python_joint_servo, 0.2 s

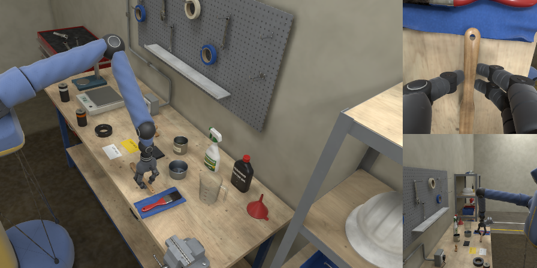R joints 104 -8 132 111 48 -1 -5, 624 -507 41, 1 0 -100, -100 4 -1, 15, tips 0 -20 176, 15 18 178, -15 17 178. Torso joints 875. Camera 32 -1517 1298, 54 58 -61, 78 -62 10
arm.servo_j([1.809, -0.139, 2.305, 1.930, 0.832, -0.014, -0.085])
arm.gripper.move(0.015)
arm.move_thumb(0.000, -0.020, 0.176)
arm.move_index(0.015, 0.018, 0.178)
arm.move_middle(-0.015, 0.017, 0.178)
torso.move(0.875)

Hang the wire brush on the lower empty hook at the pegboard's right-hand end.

arm.servo_j([1.825, -0.144, 2.295, 1.941, 0.841, -0.003, -0.091])
arm.gripper.move(0.000)
arm.move_thumb(0.000, 0.002, 0.167)
arm.move_index(0.015, 0.001, 0.172)
arm.move_middle(-0.015, 0.001, 0.171)
